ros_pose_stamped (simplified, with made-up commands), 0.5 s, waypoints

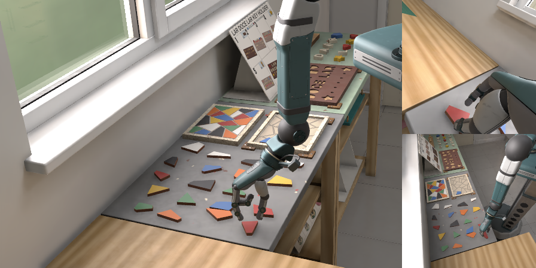R 87 506 40, -20 10 -97, 38 93 2, 18, tips 15 24 125, 15 69 126, 7 43 74. Base. Camera -1030 974 866, 85 -28 -44, -34 -94 -8
pose: {position: {x: 0.0865, y: 0.5063, z: 0.0399}, orientation: {x: -0.191, y: -0.975, z: -0.029, w: 0.110}}
gripper: {position: 0.0176}
thumb: {thumb_x: 0.0150, thumb_y: 0.0237, thumb_z: 0.1248}
index: {index_x: 0.0155, index_y: 0.0694, index_z: 0.1258}
middle: {middle_x: 0.0066, middle_y: 0.0431, middle_z: 0.0741}
base: {forward: 0.0000, left: 0.0000, turn_left: 0.000}

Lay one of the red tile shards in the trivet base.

pose: {position: {x: 0.0861, y: 0.5119, z: 0.0267}, orientation: {x: -0.220, y: -0.967, z: -0.018, w: 0.130}}
gripper: {position: 0.0209}
thumb: {thumb_x: 0.0151, thumb_y: 0.0214, thumb_z: 0.1247}
index: {index_x: 0.0154, index_y: 0.0717, index_z: 0.1258}
middle: {middle_x: 0.0066, middle_y: 0.0431, middle_z: 0.0742}
base: {forward: 0.0001, left: 0.0000, turn_left: 0.000}
